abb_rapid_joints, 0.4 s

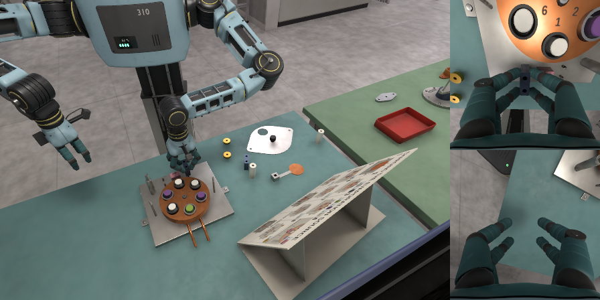R joints 109 51 -119 116 94 -72 19, 424 -195 1029, 0 0 -100, 74 67 0, 38, tips 18 -27 131, 19 27 131, -19 28 131, -19 -27 131. L joints 57 38 -81 109 -118 87 0, 397 102 920, 0 0 -100, 34 -94 0, 11, tips 19 13 130, 19 -13 130, -19 -14 130, -19 13 130. Torso joints 804. Base. Camera 955 197 1555, -69 5 -72, 11 99 -3
T_ROB_R: MoveAbsJ [108.5,51.5,-118.7,115.9,94.5,-72.5,18.9], vmax, fine, tool0;
T_ROB_R: g_MoveTo 38.4;
T_ROB_R: Set_thumb [18.4,-27.3,131.2];
T_ROB_R: Set_index [18.6,27.4,130.8];
T_ROB_R: Set_middle [-18.6,27.5,130.9];
T_ROB_R: Set_ring [-18.6,-27.5,131.2];
T_ROB_L: MoveAbsJ [57.0,37.5,-81.0,109.4,-118.3,87.4,0.1], vmax, fine, tool0;
T_ROB_L: g_MoveTo 10.5;
T_ROB_L: Set_thumb [18.5,13.5,130.0];
T_ROB_L: Set_index [18.6,-13.2,130.1];
T_ROB_L: Set_middle [-18.6,-14.0,130.1];
T_ROB_L: Set_ring [-18.6,12.8,130.0];
Set_torso [804.0];
Set_base [0.0,0.0,0.0];

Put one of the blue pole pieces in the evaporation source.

T_ROB_R: g_MoveTo 38.7;
T_ROB_R: Set_index [18.6,28.2,131.2];
T_ROB_R: Set_middle [-18.6,27.8,130.9];
T_ROB_R: Set_ring [-18.6,-27.3,131.2];
T_ROB_L: MoveAbsJ [57.0,37.6,-81.2,109.5,-118.5,87.4,0.2], vmax, fine, tool0;
T_ROB_L: g_MoveTo 0.0;
T_ROB_L: Set_thumb [18.5,3.5,126.0];
T_ROB_L: Set_index [18.6,4.0,122.4];
T_ROB_L: Set_middle [-18.6,3.0,122.4];
T_ROB_L: Set_ring [-18.6,-4.1,122.4];
Set_base [0.0,0.2,0.0];
